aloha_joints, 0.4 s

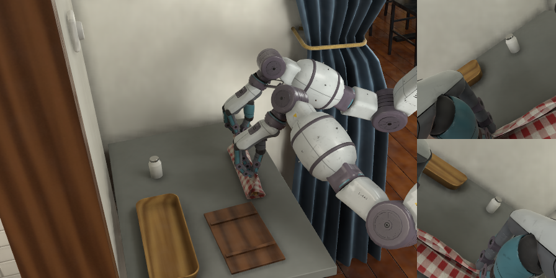R joints 42 22 -5 99 30 -85 -5, 761 -292 946, 1 0 -100, 96 27 1, 0, tips 21 54 152, 32 64 155, 6 55 151. L joints 56 5 -48 95 -1 -101 60, 722 -96 938, 1 0 -100, -96 -27 -1, 0, tips 16 -50 153, 30 -61 154, 5 -64 155. Torso joints 526. Base. Camera 653 1311 1912, 11 -85 -52, -99 -8 -9
[0.979, 0.079, -0.840, 1.665, -0.009, -1.767, 1.050, 0.00, 0.016, -0.050, 0.153, 0.030, -0.061, 0.154, 0.005, -0.064, 0.155, 0.740, 0.392, -0.086, 1.731, 0.528, -1.486, -0.092, 0.00, 0.021, 0.054, 0.152, 0.032, 0.064, 0.155, 0.006, 0.055, 0.151, 0.526, 0.000, 0.000, 0.000]

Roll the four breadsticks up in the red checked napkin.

[0.927, 0.082, -0.867, 1.705, -0.042, -1.777, 1.075, 0.00, 0.025, -0.082, 0.139, 0.028, -0.040, 0.144, 0.007, -0.052, 0.149, 0.643, 0.412, -0.059, 1.795, 0.541, -1.462, -0.093, 0.00, 0.025, 0.082, 0.139, 0.028, 0.040, 0.145, 0.007, 0.051, 0.149, 0.526, 0.000, 0.000, 0.000]
